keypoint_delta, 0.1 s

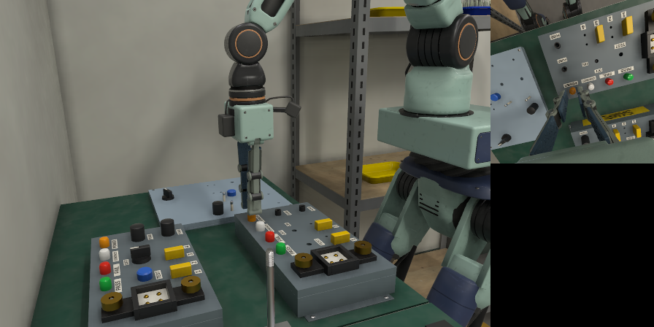R 1 277 713, 0 100 0, 33 0 -94, 23. Base. Camera 348, -1 28 96, 100 3 0

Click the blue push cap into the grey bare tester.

R496483517497500509503500490 B500500500
